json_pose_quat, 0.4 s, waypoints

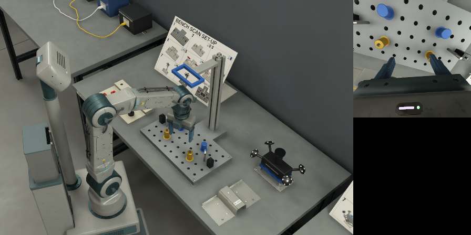R 412 93 108, 1 1 -100, 71 -71 0, 82. Base. Camera 4 -1141 1504, 21 68 -70, 96 -28 2
{"arm": {"position": [0.412, 0.093, 0.108], "rotation": [0.002, -0.924, -0.383, -0.004], "gripper": 0.082}, "base": [0.000, 0.000, 0.000]}

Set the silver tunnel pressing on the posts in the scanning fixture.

{"arm": {"position": [0.442, -0.044, 0.114], "rotation": [-0.001, -0.810, -0.586, -0.001]}}
